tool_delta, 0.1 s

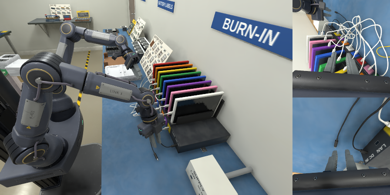R 53 532 329, 25 93 -28, 75 0 66, 19. L -36 394 670, 47 62 -63, -37 79 49, 24. Base. Camera 607, 1 64 77, 100 -1 0

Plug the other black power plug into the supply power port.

R505496504505500512500
